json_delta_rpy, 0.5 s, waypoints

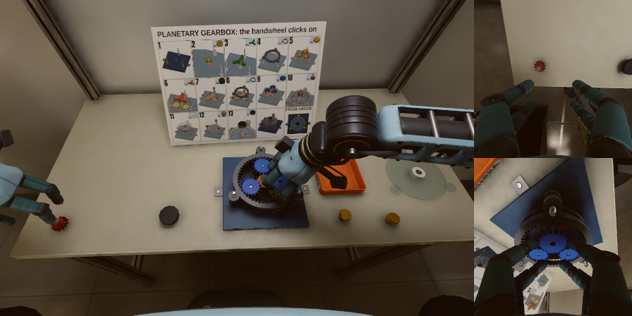R 376 -91 94, 19 33 -93, -87 49 0, 42, tips 18 -29 131, 19 29 131, -19 17 129, -19 -17 129. L 292 371 136, 0 0 -100, 3 -100 0, 56, tips 19 36 131, 19 -36 131, -19 -36 131, -19 36 131. Base. Head -1 56. Camera 124 -1 539, 56 -1 -83, -2 -100 0

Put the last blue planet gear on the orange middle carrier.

{"right": {"position": {"x": -0.2, "y": -0.2, "z": -14.8}, "rotation": {"roll": 0.0, "pitch": 0.1, "yaw": 0.0}, "grip": 0.24, "thumb": {"thumb_x": 0.0, "thumb_y": 6.6, "thumb_z": -1.3}, "index": {"index_x": 0.0, "index_y": -11.6, "index_z": -2.7}, "middle": {"middle_x": 0.0, "middle_y": 0.4, "middle_z": 0.1}, "ring": {"ring_x": 0.0, "ring_y": -0.4, "ring_z": 0.1}}, "left": {"position": {"x": 0.0, "y": -0.1, "z": 0.0}, "thumb": {"thumb_x": 0.0, "thumb_y": 0.6, "thumb_z": 0.0}, "index": {"index_x": 0.0, "index_y": 0.0, "index_z": -0.1}, "middle": {"middle_x": 0.0, "middle_y": 0.2, "middle_z": 0.1}, "ring": {"ring_x": 0.0, "ring_y": -0.3, "ring_z": 0.4}}, "base": {"forward": 0.1, "left": 0.1, "turn_left": 0.0}}
